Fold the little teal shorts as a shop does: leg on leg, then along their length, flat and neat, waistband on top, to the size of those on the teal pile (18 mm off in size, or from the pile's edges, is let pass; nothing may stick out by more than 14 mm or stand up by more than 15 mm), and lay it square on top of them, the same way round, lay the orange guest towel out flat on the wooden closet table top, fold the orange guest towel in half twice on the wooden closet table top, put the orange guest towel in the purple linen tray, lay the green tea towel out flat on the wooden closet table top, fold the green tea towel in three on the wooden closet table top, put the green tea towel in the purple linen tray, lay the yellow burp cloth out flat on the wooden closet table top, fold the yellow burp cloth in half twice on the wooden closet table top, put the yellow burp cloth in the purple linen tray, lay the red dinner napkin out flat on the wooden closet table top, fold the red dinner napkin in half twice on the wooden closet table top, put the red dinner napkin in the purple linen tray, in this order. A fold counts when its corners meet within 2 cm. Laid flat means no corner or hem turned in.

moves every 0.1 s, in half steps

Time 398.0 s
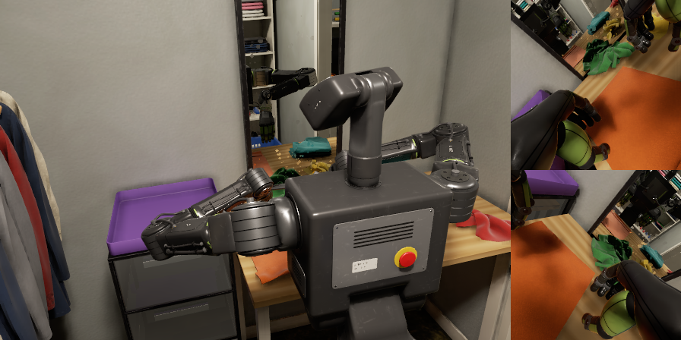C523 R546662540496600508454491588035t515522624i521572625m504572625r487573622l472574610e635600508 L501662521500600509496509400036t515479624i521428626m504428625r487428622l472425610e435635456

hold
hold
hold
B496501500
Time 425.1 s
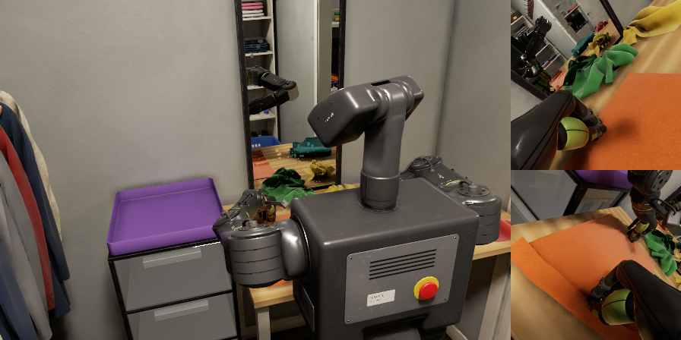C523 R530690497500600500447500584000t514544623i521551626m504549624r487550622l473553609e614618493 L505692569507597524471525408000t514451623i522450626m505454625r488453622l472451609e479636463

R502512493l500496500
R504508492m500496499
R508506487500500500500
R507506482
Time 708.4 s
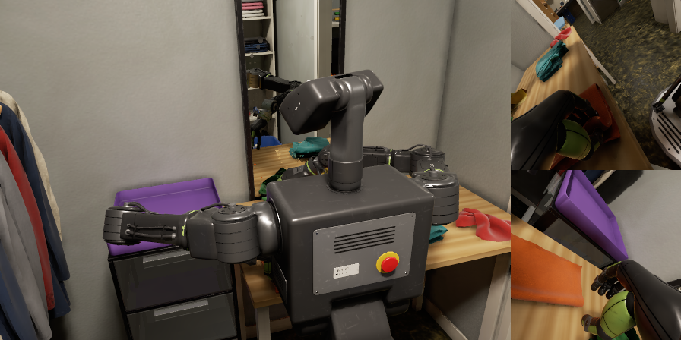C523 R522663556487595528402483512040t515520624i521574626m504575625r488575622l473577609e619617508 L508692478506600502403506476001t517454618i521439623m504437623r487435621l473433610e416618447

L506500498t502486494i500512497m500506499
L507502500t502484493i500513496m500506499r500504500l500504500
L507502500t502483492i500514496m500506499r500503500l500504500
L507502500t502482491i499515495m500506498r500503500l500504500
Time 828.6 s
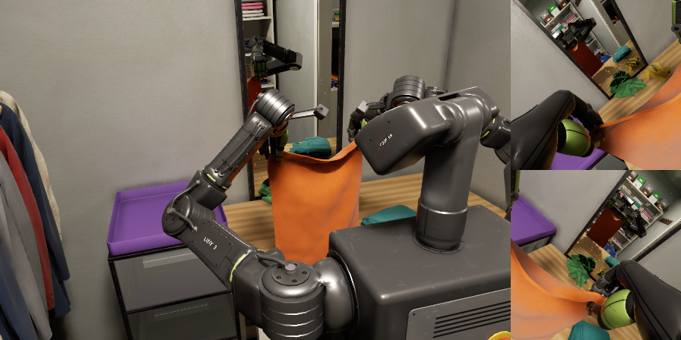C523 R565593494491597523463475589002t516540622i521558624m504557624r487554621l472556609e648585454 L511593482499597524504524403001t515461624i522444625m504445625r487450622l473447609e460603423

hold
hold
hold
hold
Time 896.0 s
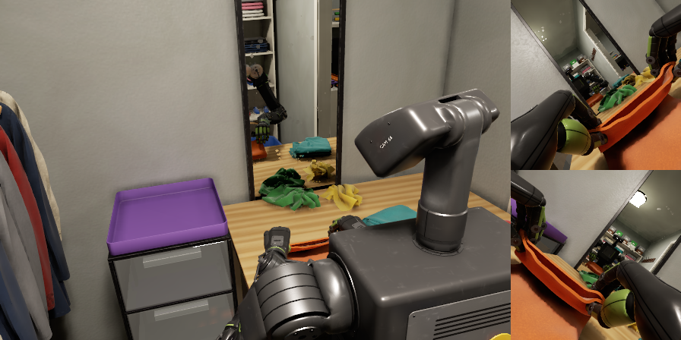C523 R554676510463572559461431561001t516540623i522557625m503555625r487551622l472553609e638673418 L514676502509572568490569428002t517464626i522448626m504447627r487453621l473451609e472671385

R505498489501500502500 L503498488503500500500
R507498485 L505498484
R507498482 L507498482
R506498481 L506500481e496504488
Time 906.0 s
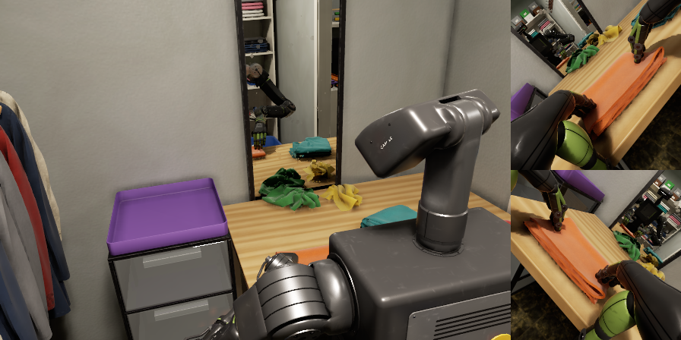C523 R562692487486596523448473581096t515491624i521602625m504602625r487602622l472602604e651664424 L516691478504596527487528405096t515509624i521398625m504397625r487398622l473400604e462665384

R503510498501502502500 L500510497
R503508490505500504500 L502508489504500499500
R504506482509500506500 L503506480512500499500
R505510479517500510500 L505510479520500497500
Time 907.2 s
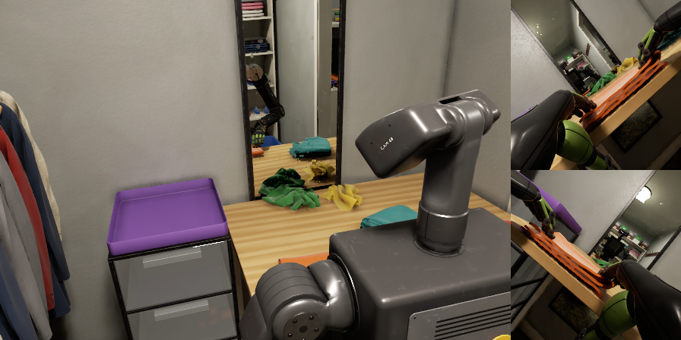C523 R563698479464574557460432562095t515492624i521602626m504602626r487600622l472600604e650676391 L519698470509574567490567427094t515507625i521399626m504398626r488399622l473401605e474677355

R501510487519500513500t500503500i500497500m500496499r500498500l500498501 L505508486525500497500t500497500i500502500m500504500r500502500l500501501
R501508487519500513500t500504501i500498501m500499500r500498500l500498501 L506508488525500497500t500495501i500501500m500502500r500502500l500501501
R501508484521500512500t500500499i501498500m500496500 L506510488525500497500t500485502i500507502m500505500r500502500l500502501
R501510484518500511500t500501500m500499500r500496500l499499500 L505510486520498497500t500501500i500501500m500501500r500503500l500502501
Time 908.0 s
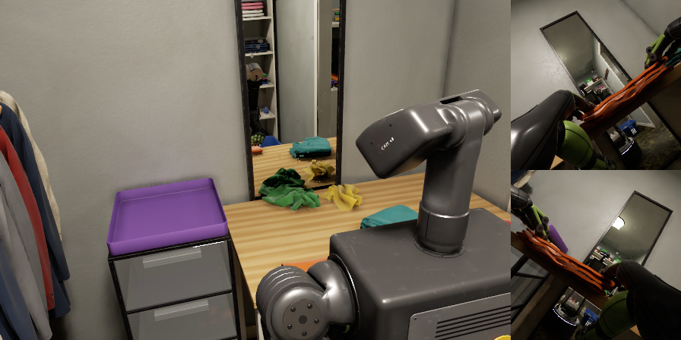C523 R563700474455553572471415544082t515501626i521599626m504598626r487595622l473592608e617681361 L521700465511553584493585447083t515501625i521404627m504402625r487403622l472404607e519681340

R500500500t500505501i500497501m500497500e496500498 Ll500498499e500500497
Rt500510501i500493501m500496500 Ll500498499
Rt501514501i500491501m500495500 L500500500500500500500
Lt500492501m500502500r500501500l500499500
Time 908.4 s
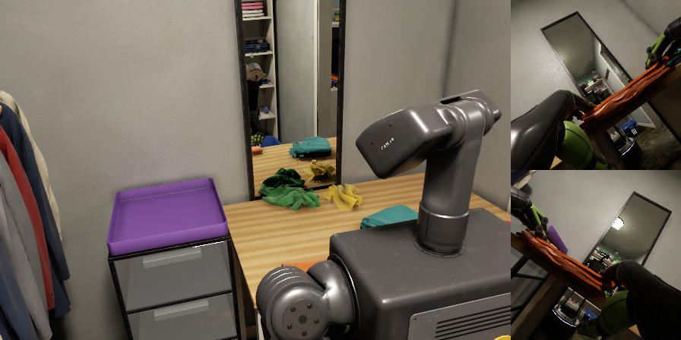C523 R563700474455553572471415544069t515511627i521595627m504595625r487594622l473592608e616681361 L521700465511553584493585448084t515502625i521404627m504402625r488403622l473404607e519681340

Rt500488498i500501499m500501500r500502500l499505498 L500500503t501480501i500503501m500506500
Lt500502500i500497499m500501500r500501500l500498499
Rt499490498i500499499m500499500r500499500l500502499 L500498503t500506499i500501499r500502500l499500500
R498496504t500496499i500501500m500499500r500496500l500498501 L500496503t500499500i500499500m500503500r500503500l500502501e490500500
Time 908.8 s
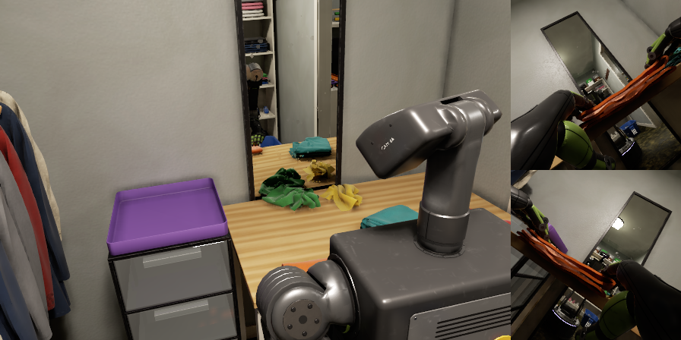C523 R563700474455553572471415544082t515500625i521597625m504596625r487595622l473594607e617681361 L521699465511553584493585447081t515499625i521403626m504403625r488404622l472403606e519681340

R496492508t500504501i500498501m500498500 L501492504t500500499i500502499m500505500r500505500l500503502e483502500
R496488508t500504500i500495500m500495500r500495500l500497501 L501488509t500499499i500508499m500505500r500505500l500502501e485502503
R495486506t500510500i500489500m500488500r500495500l500495501 L501486509t500494499m500512500r500511500l500509502e486502505
R496484508t500507499i500491499m500488500r500495500 L499486508t500497500i500509499r500505500l500509502
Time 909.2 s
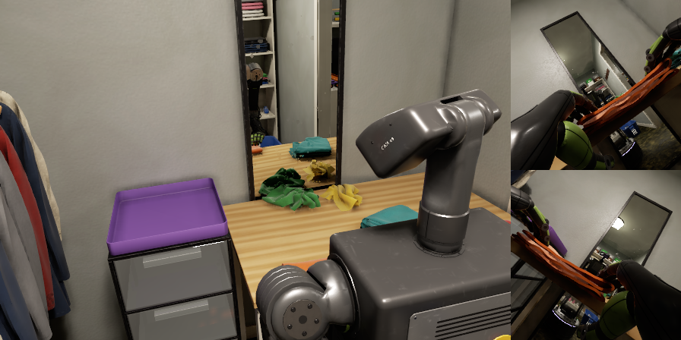C523 R562698475455553572471415545067t515507625i521590626m504588625r487589622l473588609e618681362 L521697467511553584493585447066t515493624i521411625m504413625r488414622l473411609e516682340

R496486508t500508499i500490500m500488500r500488500l500494500 L500486507t500489500i500511500m500512500r500511500l500508501
R498486507t500509500i500489500m500495500l500495500 L500486507t500496500i500511500m500505500r500505500l500505500
R498486507t500510500i500488500m500495500r500489500l500489500 L502486506t500490500i500512500m500507500r500511500l500510500
R498484507t500508500i500494500m500495500r500495500l500495500 L502486506t500492500i500505500m500505500r500505500l500505500
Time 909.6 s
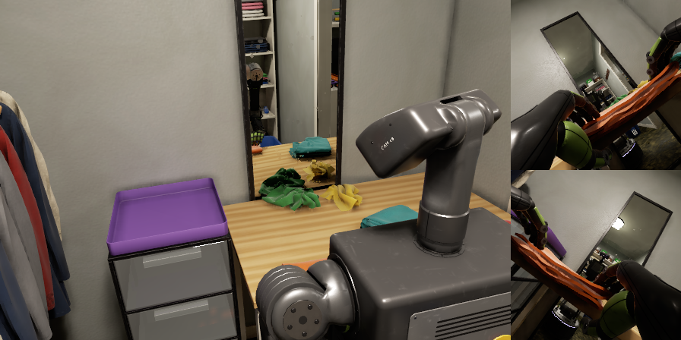C523 R562695476455553572471415545046t515517625i521577626m504579625r487576622l473579609e620682364 L522694468511553584493585447046t515484625i521424625m504422626r488423622l473421609e513682341

R498484507t500509500i500494500m500489500r500495500l500490500 L502486506t500490500i500505500m500511500r500507500l500510500
R496488505t500503500i500495500m500495500r500495500l500495500 L501486504t500497500i500505500m500505500r500505500l500505500
R496490505t500508500i500492500m500493500r500495500l500495500 L501488504t500492500i500505500m500506500r500505500l500505500
R498490504t500505499i500496499m500498499r500494500l500495500 L501492504t500496500i500505500m500506500r500505500l500505500
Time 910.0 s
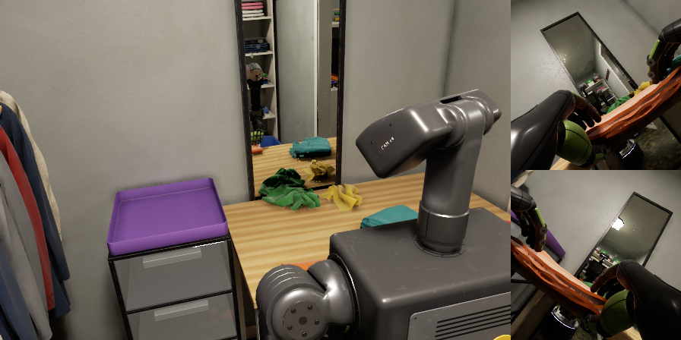C523 R561692478455553572471415545030t515525625i521569626m504570625r487570622l473572609e622682366 L522692469511553584493585447031t515476625i521430625m504430626r488430622l473428609e510682342

R500492503t501512497i500493499m500496499r500494500l500494500 L500494503t500495500i500505500r500505500l500505500
R498494501t501517496i500491498m500494499r500494500l500494500 L500494503t500495500i500505500m500506500r500505500l500505500
Rt501514496m500495499 L500494503t500495500i500506500m500506500r500505500l500505500
R498496501i500494498m500496499r500497500l500497500 L498494501t500495500i500506500m500506500r500505500l500505500
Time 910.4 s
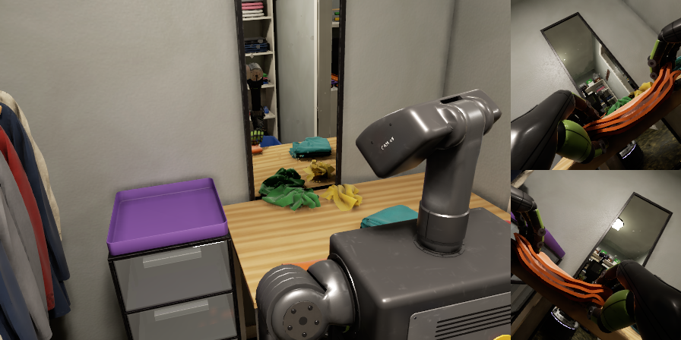C523 R561691478455553572471415544011t516538621i521563624m504565624r487564622l473566609e624682367 L522691469511553584493585447019t515470625i521436626m504438626r488436622l473435609e509682342

R500496500t500506498i500494498m500496499r500497500l500497500 Lt500495500i500506500r500505500l500504500
Ri500494499 Lt500489497i500505498m500504498r500507500l500506500
Rr500498500l500498500 Lt502478492i500511496m500507497r500507500l500507500
Rt500507498i500494499m500497500r500498500l500498500 Lt501483495i500508498m500506498r500506500
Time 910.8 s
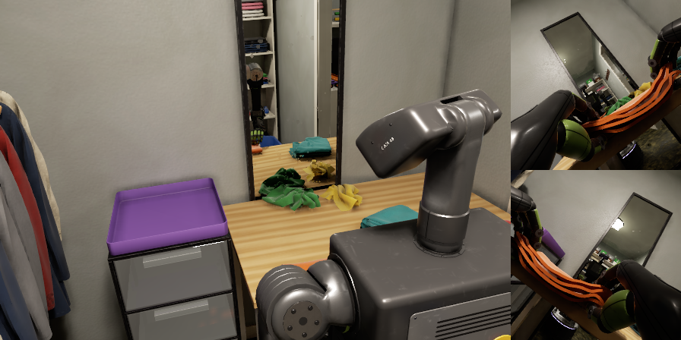C523 R561691478455553572471415544010t516538622i521562625m504563624r487561622l473563609e624682367 L522691469511553584493585447009t516464624i521440625m504441625r488444622l473442609e509682342

Ri500493498 Lt501485495i500507498
Rt500508498m500497499r500498500 Lt500490497i500506498m500504499
Rm500496499l500499500 Lt500491497i500505498l500501500
Rt500509497i499493498r500498500l500499500 L500498500t500492498
Ri499492498l500498500 Li500505499
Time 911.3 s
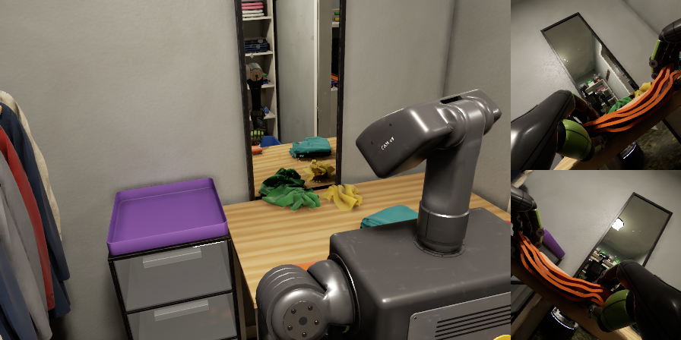C523 R561691478455553572471415544009t516538622i521562625m504562625r487559622l473561609e624682367 L522690469511553584493585447010t516465624i521440625m504441626r488445622l473444609e509682342

R500498503m500496499 Lt500493498m501503499
R500494503497500500500 L501494502498500501500i500505499r500502499
R500488503t501510497i500492498r500499500 L500488503496500501500t500493498l500501500
R498482504496500498500m500496499 L499482506t500494499i500504499m500503499
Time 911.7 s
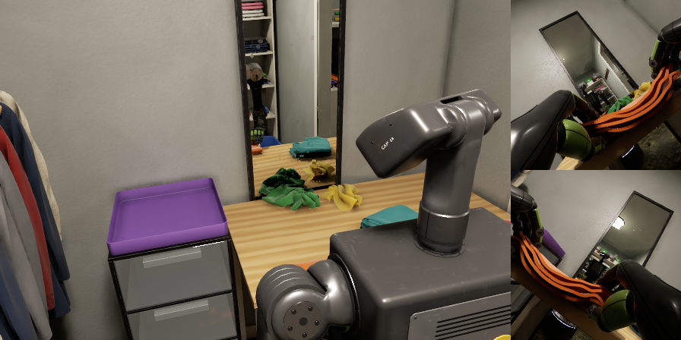C523 R561690478455554571471416546008t516538622i520562625m504562625r487558622l473560609e627682368 L522689470511555583493584446010t516465624i521440626m504441626r487446622l473445609e505682343

R498478504i500491498l500499500 L498478504497500500500r500501500
R499474506496500498500m500495498r500498500 L499474506t499495499
R499470506t501511496l500499500 L498472507497500502500r500502500
R499472506499500498500i500491497l500499500 L498474507496500501500
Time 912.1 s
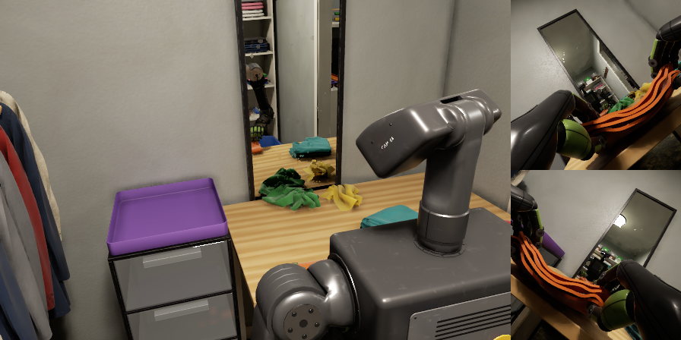C523 R561684479456556570470417548008t516538623i521561625m504561625r487557622l473559609e637681376 L521684471511556582492583444010t516466625i521440626m504441626r487447622l473445609e494682345

R498476504499500498500 L498478504
R498484501 L500486503
Lm500503499
hold
Li499504499
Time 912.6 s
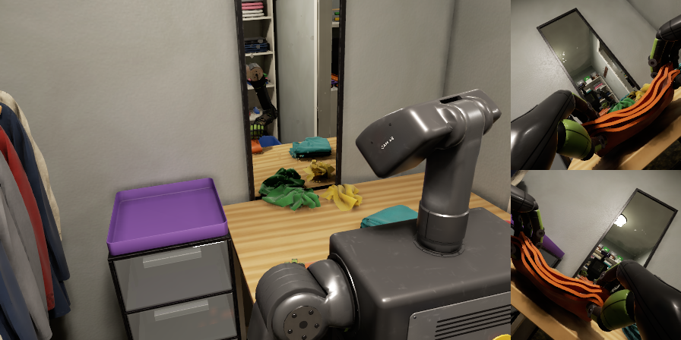C523 R560682479456557569469418548008t516538623i521561625m504561625r487557622l473558609e642680380 L521681471511557581493582444010t516466625i521440626m504442626r487447622l473445609e489681348

Lt499496499l500501500
Li500503499
Lt499497499
L498500501
hold
Lt499496499
Lt499494499i499504499
Lm500503499
R500494500 L501496502
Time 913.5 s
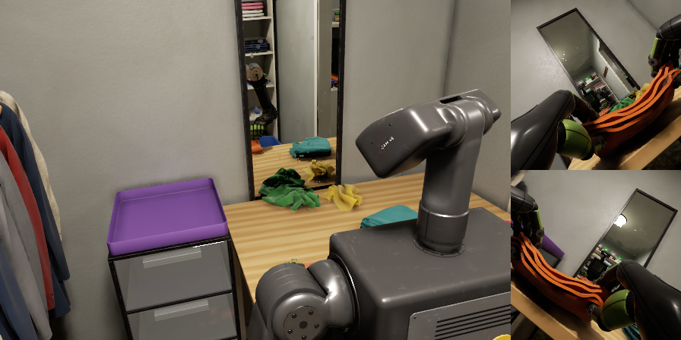C523 R560682479456557569469418548008t516538623i521561625m504561625r487557622l473558609e641680380 L521682472511557581493582443010t516466625i521440626m504442626r487448622l473446609e489681348

R500484503 L500486503498500501500t499495499i500504499
R501472504499500498500 L498472504t499496499
R500460507496500498500 L498456507497500500500
R500452510 L497448512497500500500r500501500e434480546
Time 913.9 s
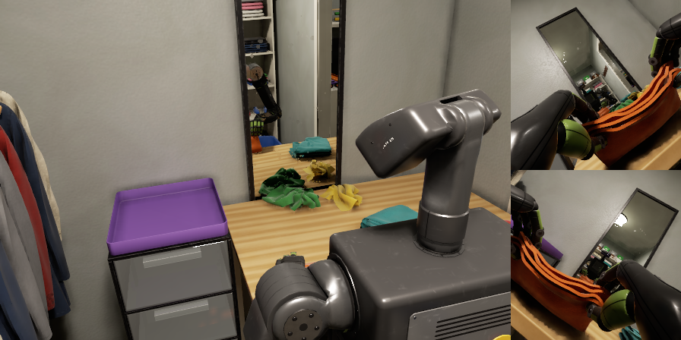C523 R560675481457558569469419549008t516538623i521561625m504561625r487557622l473558609e647678387 L521675473511558580493581442010t516466625i521440626m504442626r487448622l473446609e482679352

R499446513496500498500 L495446514496500501500t499496499i500503499e436478552
R499444516 L493446515496500501500
R497444517498500497500 L495444516t499497499
R497446517496500498500t500512496 L495444516497500500500
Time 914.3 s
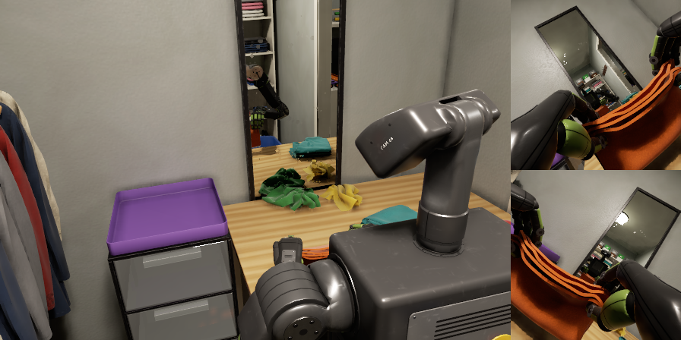C523 R560664484458561567467421551008t517538623i521561625m504561625r487556622l473558609e652673401 L520664476511560579492580440011t516467625i521440626m504442626r487448622l473446609e471675362

R497446517m501495499 L495444516496500501500
R497446517499500498500i499491497r500499499 L496444518
R497446520498500497500l500499500 L495444521497500502500
R495444524496500498500t500513496i499490497m500495498r500499500e503468565 L493442525496500501500
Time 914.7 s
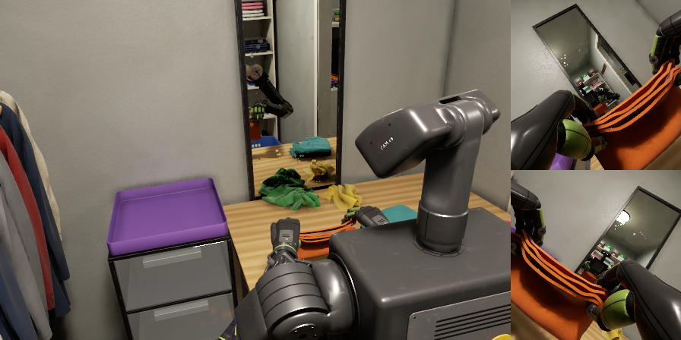C523 R559653488459563566466422553008t517538623i521561625m504560625r487556621l473557609e653669413 L519652481510563577492578438011t516467625i521440626m504442626r487448622l473446609e465670374

R497444530496500498500i500490497 L493442528
R496444532 L492444530497500500500e478466558
R493444535499500498500i500489497r500499500l500499500 L492446533496500501500e482462560
R490444534498500497500 L490444534
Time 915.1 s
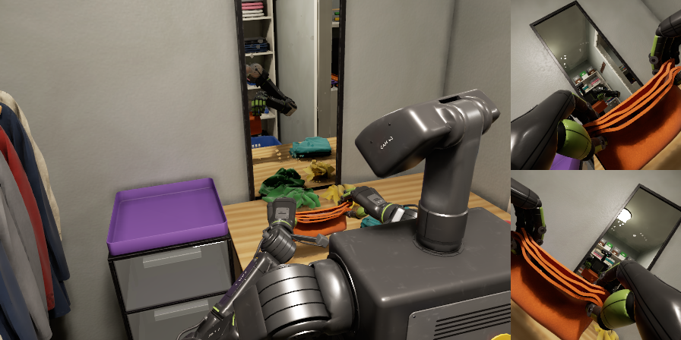C523 R558641496460565564465424555008t517538623i521561626m504560625r487555622l473557609e652661426 L517641488510565575491576435011t516467625i521440626m504442626r487448622l473446609e461663387

R490442537 L492444536498500501500
R490446537497500500500i499490497m500495498r500499500 L492448536497500500500
R492458530497500500500t500512496l500499500 L494456529497500500500
R495470521t500511496i499491497 L495470521
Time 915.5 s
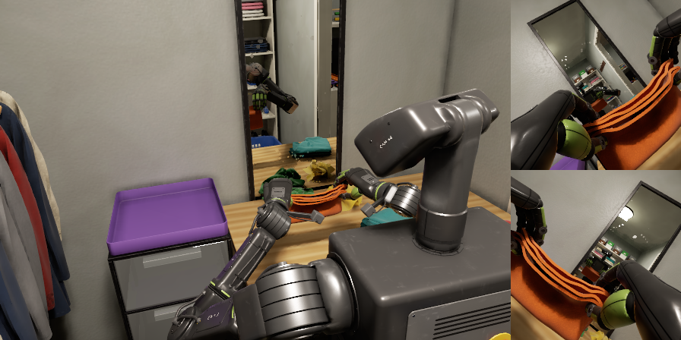C523 R556632503460567563464426556008t517537624i521560626m504560625r487554622l473556609e648654437 L515631495510567574491574434011t516467625i521440626m504443626r487448622l473446609e460656397

L499484508
Rt500510497
Rt500509497i500492497
hold
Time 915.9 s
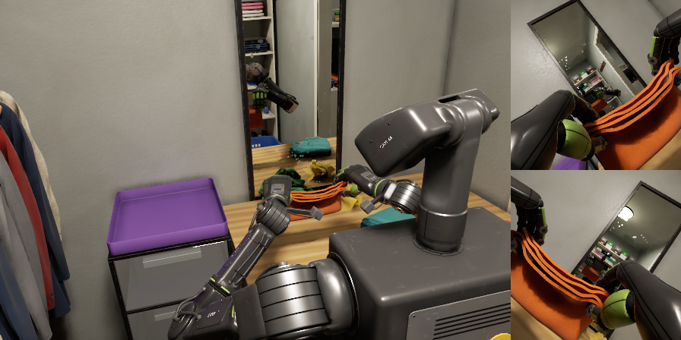C523 R555631504460567563464426556008t517537624i521560626m504559625r487554622l473555609e647653438 L515630496510567574491574434011t516467625i521440626m504443626r487448622l473446609e460655399

Ri500492498
hold
Rt500510497 L500498497
Rr501499500
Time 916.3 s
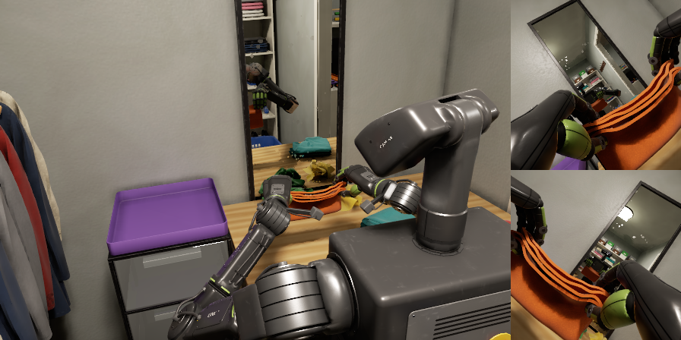C523 R555631504460567563464426556008t517537624i521560626m504559625r487554622l473555609e647653438 L515630496510567574491574434011t516467625i521440626m504443626r487448622l473446609e460655399

Rt499509497 L499496496
Ri499493498m501496499
Rt499508498
Rt499507498m500497499
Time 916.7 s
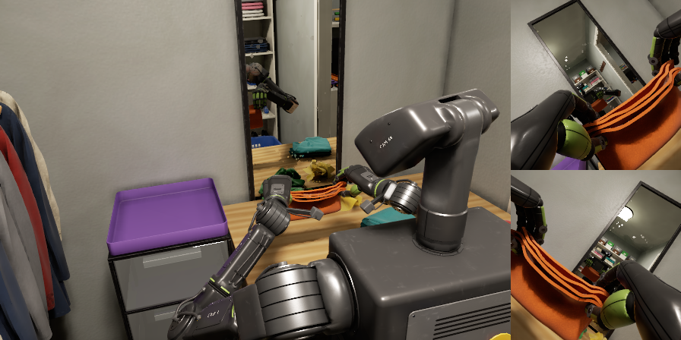C523 R555631504460567563464425556008t517536624i521560626m504559626r488553622l473555609e647653438 L515630496510567574491575434011t516467625i521440626m504443626r487448622l473446609e460655399

Ri500494498
Rt499506498r500499499l500499500 B503504500
Rt499505499i500495498 L500498497 B508511501
Rt499504499 B515519503
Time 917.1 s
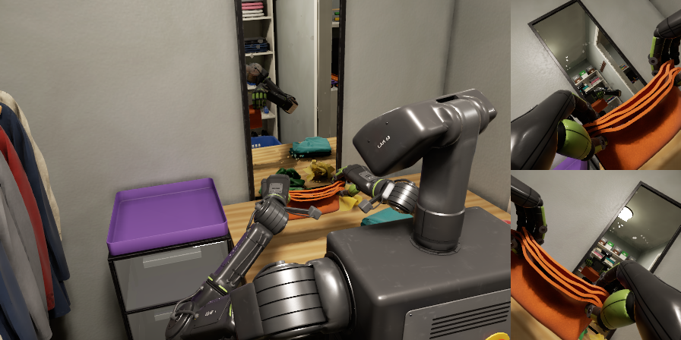C523 R553631505460566563465425556009t517536624i521561626m504559626r488553621l473554609e645653439 L513630497510567574491575434011t516467625i521440626m504443626r487448622l473446609e458655400

B521527504
B527535505
B531541506
Rt499505499 B535546506
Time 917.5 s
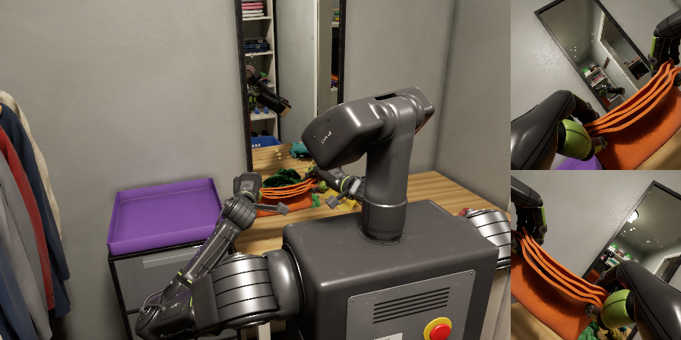C523 R532631514459567562463426556009t517536624i521561626m504559626r488553621l473554609e627653448 L492630505509567574493574434011t516467625i521440626m504443626r487448622l473446609e441655405

B538550507
R500496497 B541553507
B542555508
Rt499504499i500495499 B541555507
